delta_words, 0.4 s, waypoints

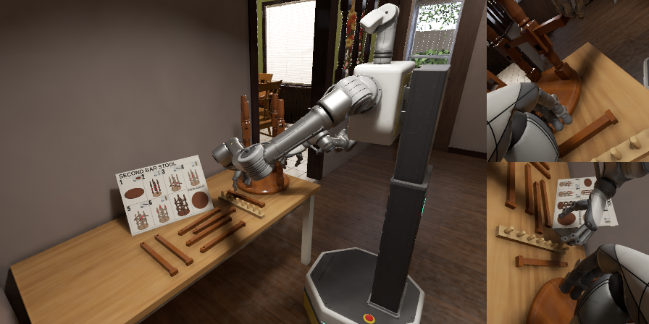R 218 588 1331, -2 91 42, -100 0 -4, 44, tips 14 21 134, 25 81 136, 6 81 135, -12 81 131. L -36 669 1281, 0 100 0, -65 0 -76, 70, tips 12 -8 134, 25 -94 135, 6 -94 135, -11 -94 131. Base. Camera 1411, -2 39 92, 100 4 0

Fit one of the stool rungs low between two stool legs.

R right 3 away 5 open 1t500500500m500500500r500500500 L right 0 tipaway 0 open 1t499500500i500500500m500500500r500499500 B500500500
